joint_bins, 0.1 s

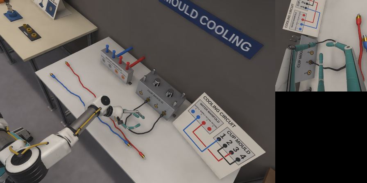R joints 33 115 -31 104 -130 54 83, 534 -760 123, 50 -70 -50, -29 41 -86, 43, tips 0 -28 199, 24 14 200, -24 14 199. Torso joints 206. Base. Camera 63 -832 1030, 57 16 -81, 49 -85 18

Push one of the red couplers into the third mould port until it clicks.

125 126 133 127 127 142 134 63 128 128 128 128 128 128 128 128 128 128 128 128 128
